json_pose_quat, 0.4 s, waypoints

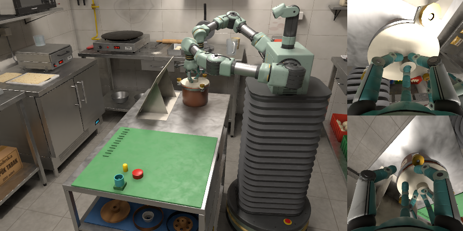R 485 -279 187, 0 0 -100, -16 99 0, 44, tips 0 -30 146, 26 15 147, -26 15 147. L 522 -175 159, -7 -19 -98, 67 -74 10, 12, tips 0 16 146, 12 -7 145, -13 -3 145. Base. Camera 452 1496 779, 10 -88 -46, -99 -10 -3
{"right": {"position": [0.485, -0.279, 0.187], "rotation": [0.000, -0.080, 0.997, 0.001], "gripper": 0.044, "thumb": [0.000, -0.030, 0.146], "index": [0.026, 0.015, 0.147], "middle": [-0.026, 0.015, 0.147]}, "left": {"position": [0.522, -0.175, 0.159], "rotation": [0.078, 0.929, 0.355, -0.067], "gripper": 0.012, "thumb": [0.000, 0.016, 0.146], "index": [0.012, -0.007, 0.145], "middle": [-0.013, -0.003, 0.145]}, "base": [0.000, 0.000, 0.000]}

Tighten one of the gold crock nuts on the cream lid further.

{"right": {"position": [0.487, -0.278, 0.186], "gripper": 0.045, "thumb": [0.000, -0.029, 0.146], "index": [0.026, 0.016, 0.147], "middle": [-0.025, 0.016, 0.146]}, "left": {"position": [0.522, -0.175, 0.147], "rotation": [0.076, 0.929, 0.356, -0.061], "gripper": 0.018, "thumb": [0.000, 0.017, 0.147], "index": [0.015, -0.009, 0.147], "middle": [-0.015, -0.009, 0.147]}, "base": [0.000, 0.000, 0.001]}
